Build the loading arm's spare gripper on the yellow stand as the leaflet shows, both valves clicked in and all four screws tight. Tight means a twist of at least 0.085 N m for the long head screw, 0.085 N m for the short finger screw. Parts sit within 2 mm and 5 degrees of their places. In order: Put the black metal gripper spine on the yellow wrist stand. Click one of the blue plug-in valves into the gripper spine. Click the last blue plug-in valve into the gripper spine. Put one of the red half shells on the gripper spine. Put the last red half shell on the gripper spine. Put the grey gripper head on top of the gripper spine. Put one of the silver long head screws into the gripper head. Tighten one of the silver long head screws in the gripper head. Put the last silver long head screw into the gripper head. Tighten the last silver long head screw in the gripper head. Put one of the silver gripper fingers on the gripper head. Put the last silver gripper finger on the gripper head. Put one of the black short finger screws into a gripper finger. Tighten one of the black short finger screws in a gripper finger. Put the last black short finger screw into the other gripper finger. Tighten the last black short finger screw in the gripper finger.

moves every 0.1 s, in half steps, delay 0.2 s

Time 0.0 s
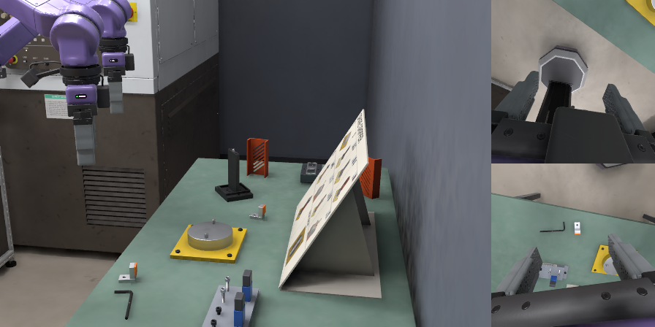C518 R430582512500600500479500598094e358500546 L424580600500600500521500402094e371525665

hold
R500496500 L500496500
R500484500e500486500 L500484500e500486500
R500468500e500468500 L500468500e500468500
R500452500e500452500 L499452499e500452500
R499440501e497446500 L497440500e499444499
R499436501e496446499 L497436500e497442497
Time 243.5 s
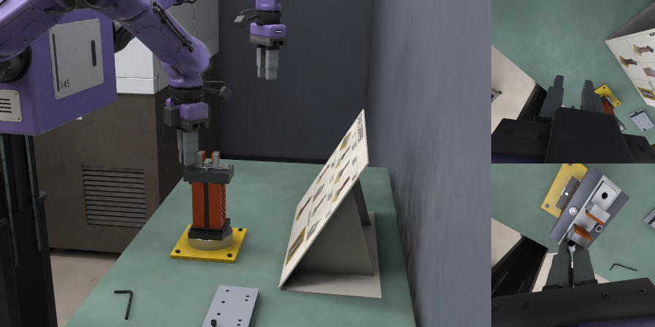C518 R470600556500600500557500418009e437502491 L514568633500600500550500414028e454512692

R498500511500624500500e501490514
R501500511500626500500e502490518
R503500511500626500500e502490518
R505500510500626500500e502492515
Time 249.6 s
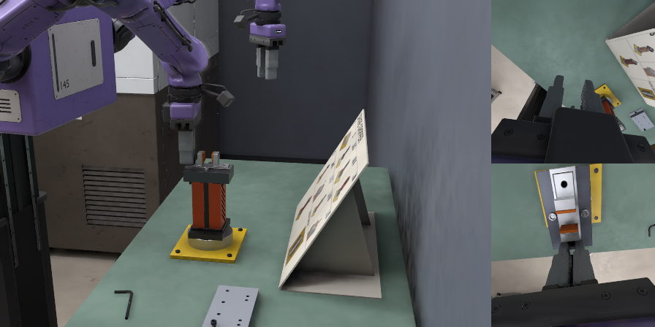C518 R470600558500600500483500401009e438501494 L514568633500600500550500414028e454512692

R506500505500584500500
R503500503500544500510
R500500500500512500505
R500500500500502500500
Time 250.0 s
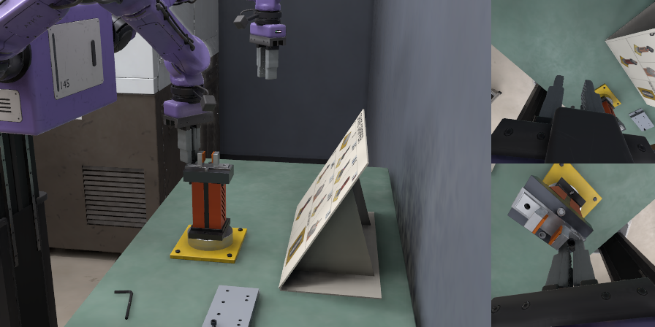C518 R471600560500600500424500435009e438501496 L514568633500600500550500414028e454512692

hold
hold
hold
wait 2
R496500496500458500500
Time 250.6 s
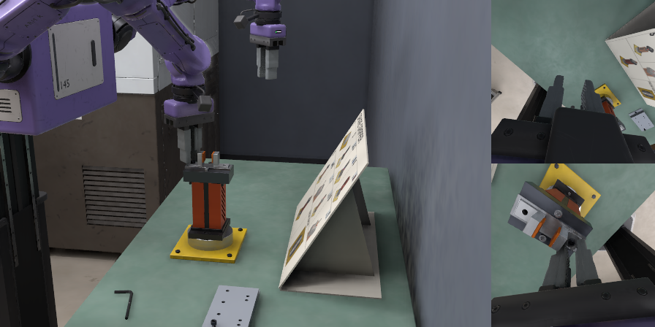C518 R471600560500600500420500440014e438501496 L514568633500600500550500414028e454512692

R493500493500416500500
R492500490500384500500
R495500487500376500500e496502486
R496500486500376500500e495502487
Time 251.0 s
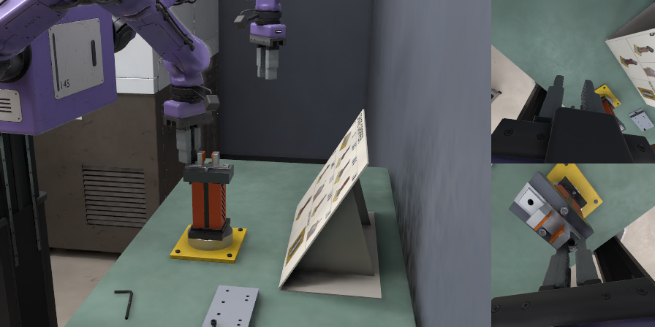C518 R470600559500600500441500419014e438501495 L514568633500600500550500414028e454512692

R498500487500376500500e495502487
R501500487500376500500e496506486
R504500490500382500500e498506487
R504500493500416500500e500504492
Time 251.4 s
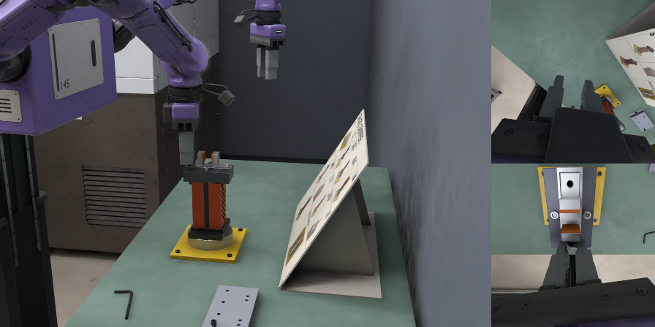C518 R470600557500600500512500401014e437502493 L514568633500600500550500414028e454512692

R501500496500456500486e500502497
hold
hold
hold
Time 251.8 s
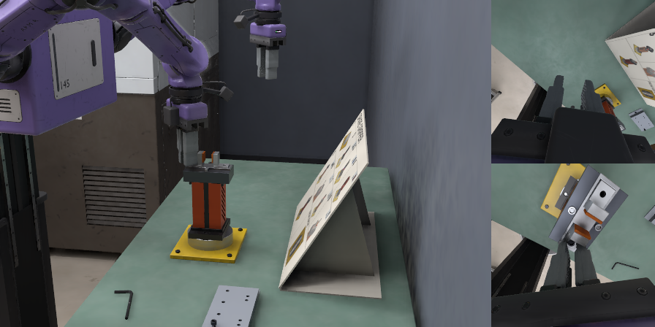C518 R470600556500600500556500417008e437502491 L514568633500600500550500414028e454512692

R499500501500508500500
R497500503500542500500
R496500507500582500500
R496500510500612500500
R498500511500622500500e501492514
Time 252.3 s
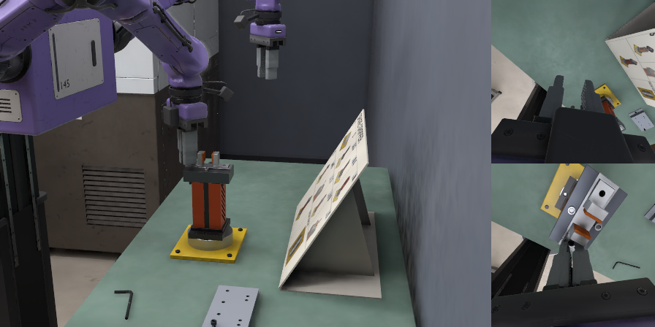C518 R470600556500600500550500414008e437502491 L514568633500600500550500414028e454512692

R501500511500624500500e502492515
R503500511500626500500e502492518
R505500510500626500500e502494515
R506500508500618500500e502494515
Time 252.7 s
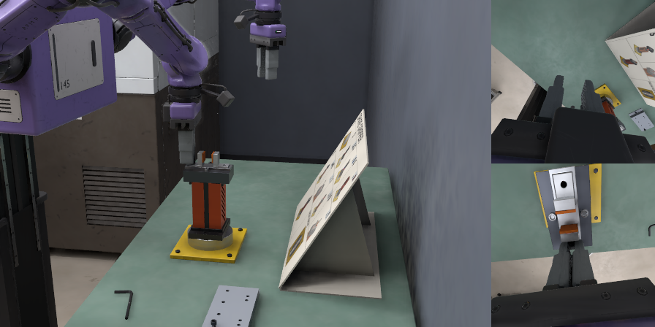C518 R470600558500600500483500401008e438501494 L514568633500600500550500414028e454512692

R506500505500582500500
R503500503500544500510
R500500500500514500506
hold
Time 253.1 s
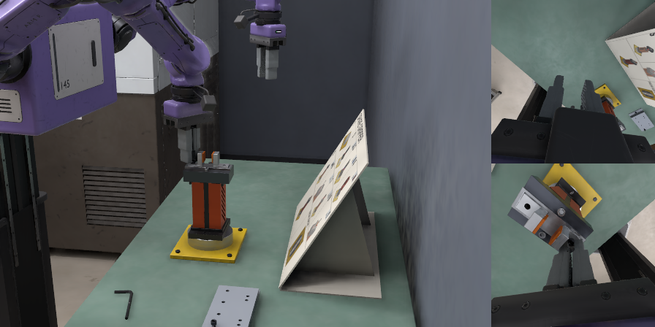C518 R471600559500600500424500435008e438500496 L514568633500600500550500414028e454512692

hold
hold
hold
hold
R497500497501460499500
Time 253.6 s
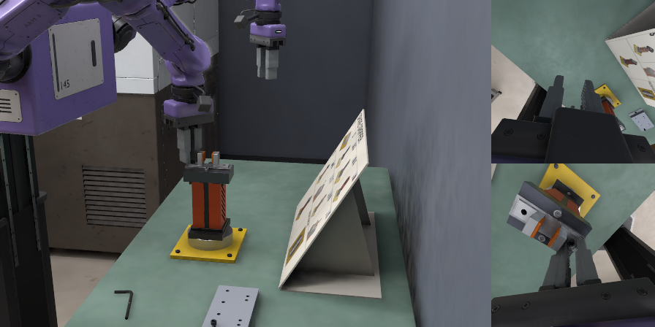C518 R471600560499600500420499440014e438500496 L514568633500600500550500414028e454512692

R495500493501420499500
R495500490500388500500
R497500489500380500500
R498500490500380500500
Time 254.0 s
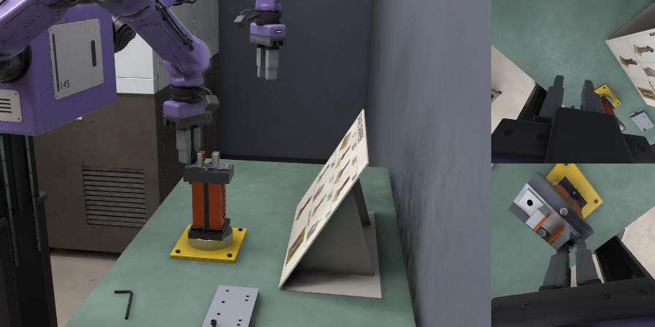C518 R470600559500600500440500420014e438501495 L514568633500600500550500414028e454512692

R501500490500386500500
R501500493500420500500
R501500496500458500486
hold
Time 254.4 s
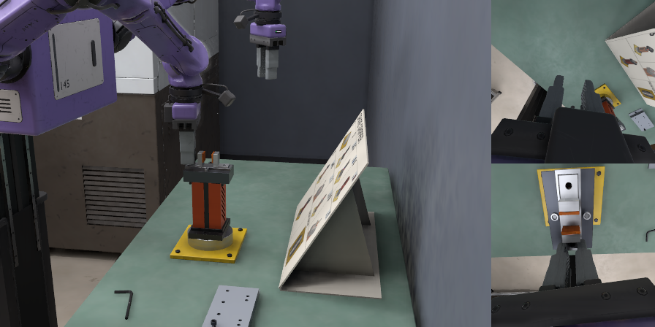C518 R470600557500600500507500400014e438502492 L514568633500600500550500414028e454512692

hold
hold
R500500500500504500500
R499500501500522500500e499492507
R499500504500542500500
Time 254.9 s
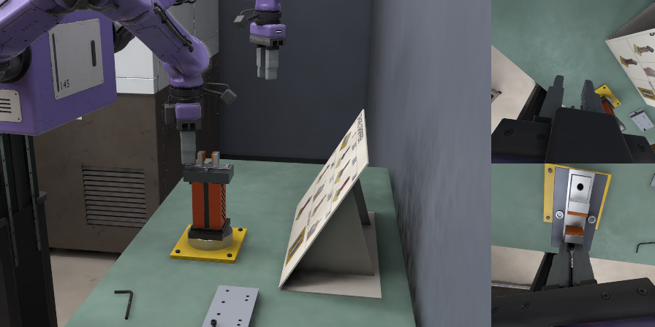C518 R470600557500600500518500402008e438503492 L514568633500600500550500414028e454512692

R499500504500558500500
R499500504500564500500
R500500506500564500500
R502500504500562500500
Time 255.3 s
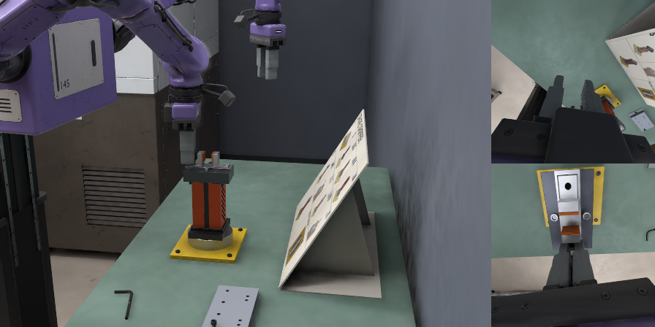C518 R470600557500600500493500400008e438502493 L514568633500600500550500414028e454512692

R500500503500544500500
R500500500500522500510
R500500500500508500505
hold
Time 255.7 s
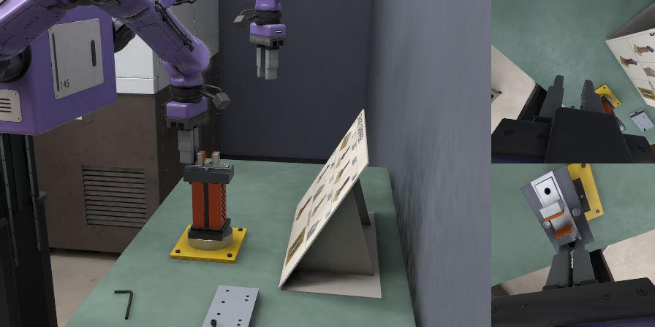C518 R470600558500600500462500407008e438501494 L514568633500600500550500414028e454512692

hold
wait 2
R489476498
R478454488500498500500
R481448453
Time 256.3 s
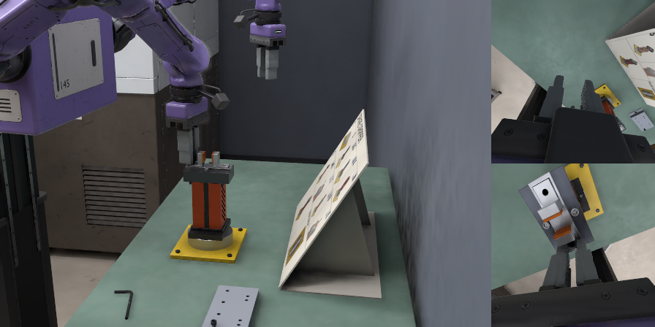C518 R470600558500600500460500408013e438501494 L514568633500600500550500414028e454512692

R492460414500496500500
R508484383500494500500
R522506371500492500509e448504426
R530524368499492501500
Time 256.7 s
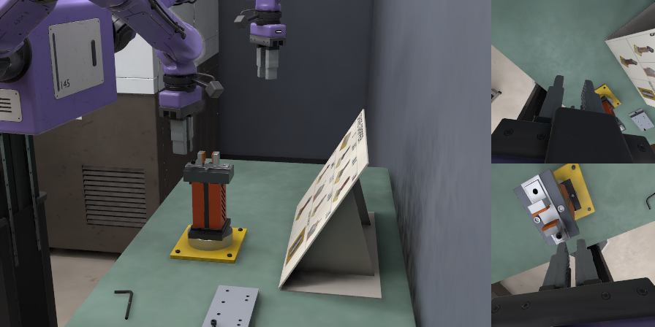C518 R468592552501600500461500408013e431497487 L514568633500600500550500414028e454512692

R535534369499490501500
R536538374499488501500
R536542374499488501500
R538546372499488499500
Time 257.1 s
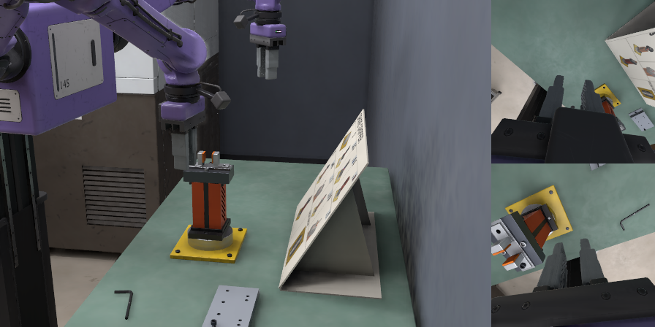C518 R472595530500600501466501406022e423499474 L514568632500600500550500414028e454512692

R538550372499488499500
R538554375499486499500
R537556379497486500500
R537560382497488500500
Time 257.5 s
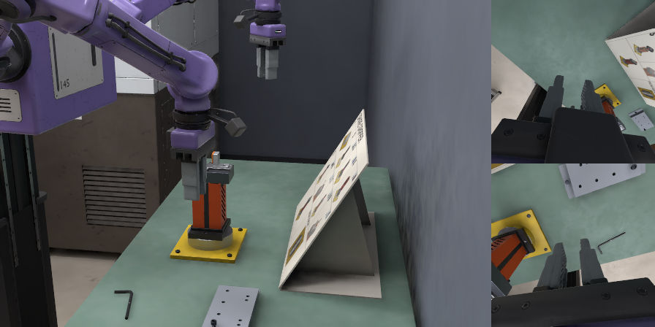C518 R479602508500600501473501404022e418505466 L514568633500600500550500414028e454512692

R537564385499490499500
R537572388499490499500
R534578394499492499500
R528582412499494499500
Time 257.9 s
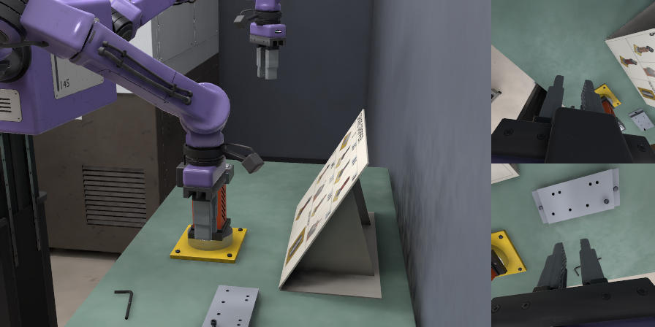C518 R485612487500600500480500402022e418513462 L514568633500600500550500414028e454512692

R521580432
R514572461
R508558480
R503536494
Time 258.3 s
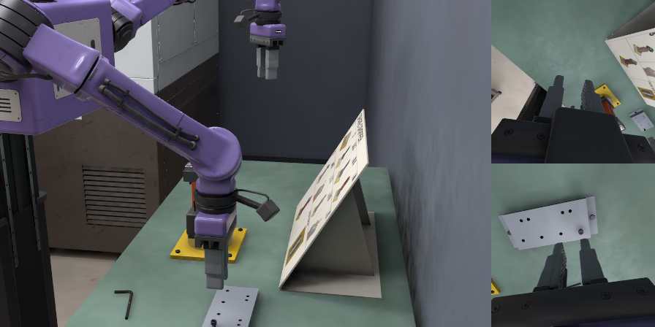C518 R490626471499600500484500401022e422523461 L514568632500600500550500414028e454512692

R501516499
hold
hold
hold
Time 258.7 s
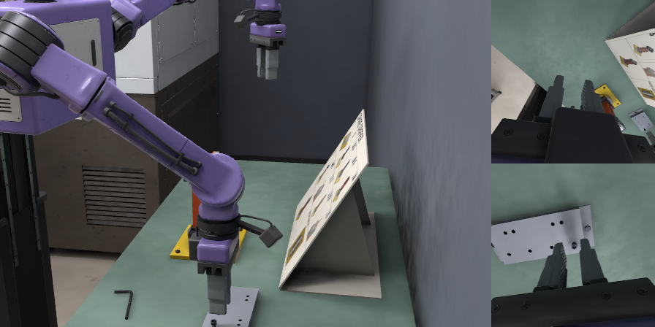C518 R491634469500600500484500401022e424528461 L514568633500600500550500414028e454512692

R500510500
R500522500501498501500
R500532500
R501532499
R500528500
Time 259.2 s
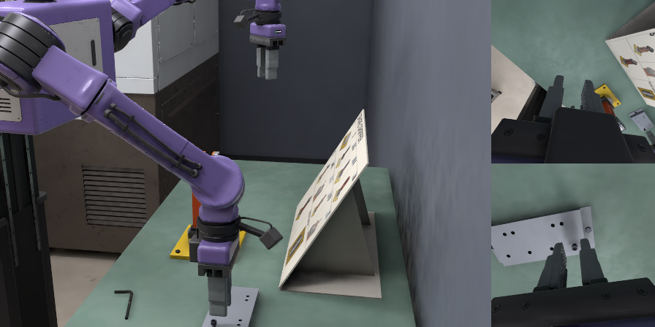C518 R491635469500600500485500401022e424530462 L514568633500600500550500414028e454512692

R500520500
R500514500
R500506500
hold
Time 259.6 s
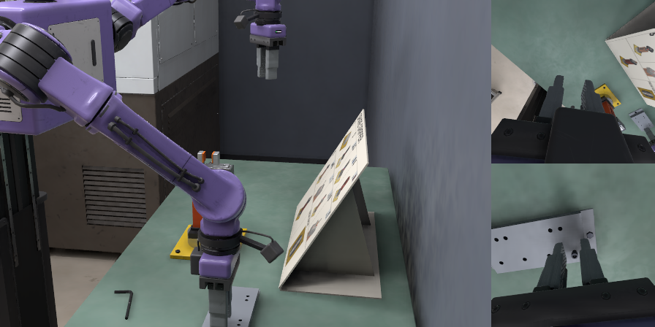C518 R491640468499600500485500401022e426533463 L514568632500600500550500414028e454512692

hold
R500500500500500500478
hold
hold
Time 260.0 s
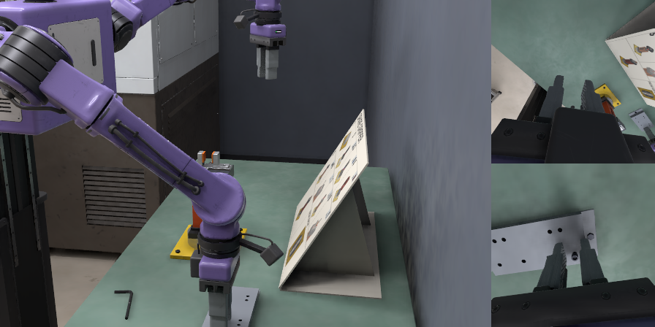C518 R491641469500600500485500401022e426534463 L514568633500600500550500414028e454512692

hold
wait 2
R500472500
R499442504
R500408524500498500500
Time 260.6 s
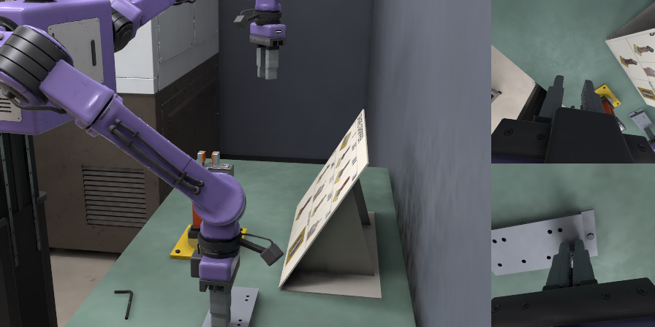C518 R491641469499600500485500401008e426534463 L514568633500600500550500414028e454512692

R500394548500496500500e483430501
R501392574500492500500e489424512
R500398592500488500500e497432519
R501408603499482501500
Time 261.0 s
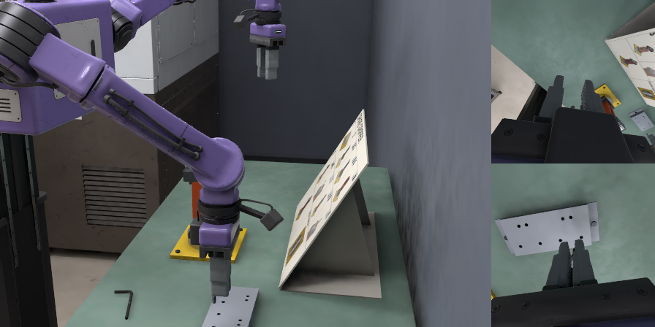C518 R491626473501600500487500401008e423525461 L514568632500600500550500414028e454512692

R501414612499478501500
R501420615501476501500
R500424619501476501500
R502428620501476501500
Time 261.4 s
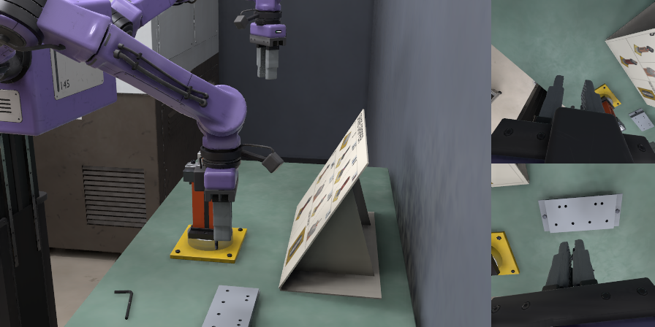C518 R492610491501600499497499400008e423514465 L514568633500600500550500414028e454512692

R500430622500474500500
R500434625500474500500
R500438625500474500500
R501444627501476501500
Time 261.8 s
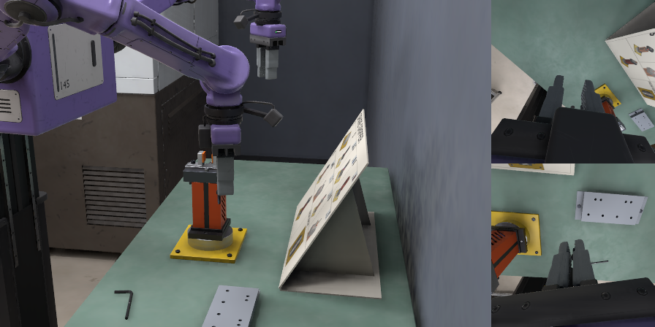C518 R492597512500600500512500401008e426507472 L514568633500600500550500414028e454512692

R502448629503478500500
R502456632503482500500e533478573
R501468630501484499500e535484578
R500494616
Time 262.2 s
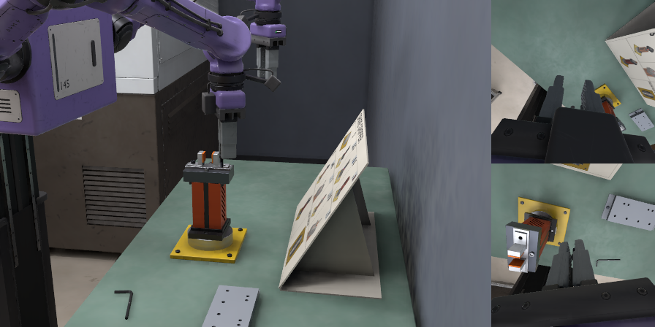C518 R492587534500600500526500404008e432502482 L514568633500600500550500414028e454512692

R500520595501492499500
R500542559
R500548527
R500534506
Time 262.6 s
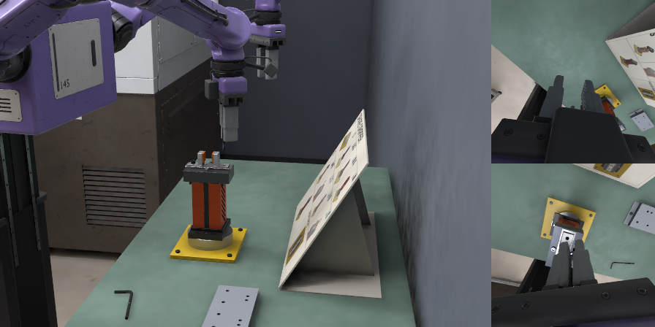C518 R492587554500600500533500406008e438501495 L514568633500600500550500414028e454512692

hold
R499504499
hold
hold
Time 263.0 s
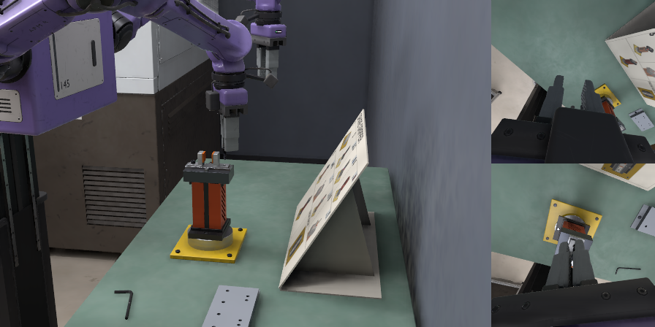C518 R492592556501600501533500406008e441504498 L514568632500600500550500414028e454512692

R501508499
R500514497
R500520497
R500518500
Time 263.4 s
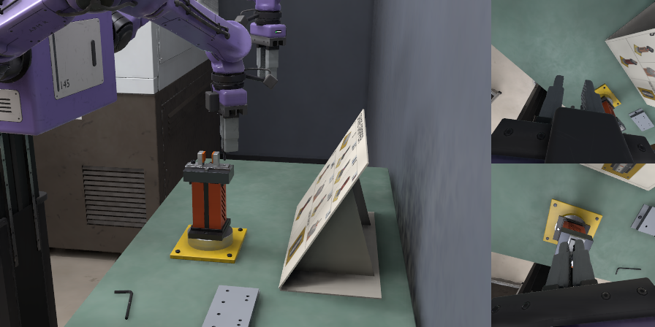C518 R492593556501600501533500406008e441504498 L514568633500600500550500414028e454512692

R500516500
R500512500
R500512500
R500512500
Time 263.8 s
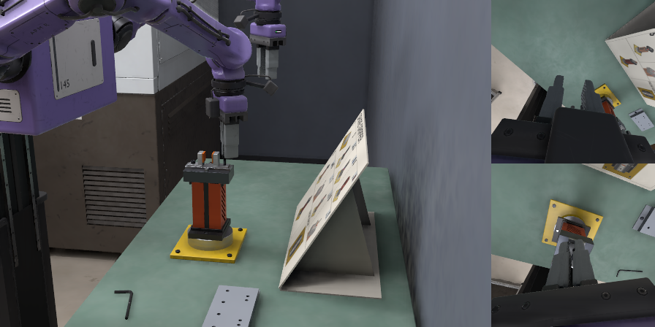C518 R492596556501600501533500406008e442506498 L514568633500600500550500414028e454512692

hold
hold
hold
hold
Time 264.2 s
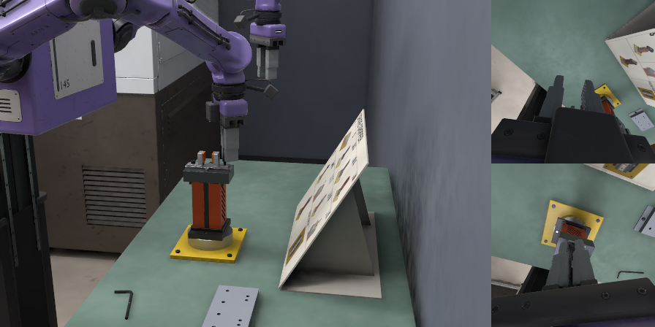C518 R492598556501600501533500406008e442507498 L514568633500600500550500414028e454512692

R500502500
R500506500
R500508500
R499508499
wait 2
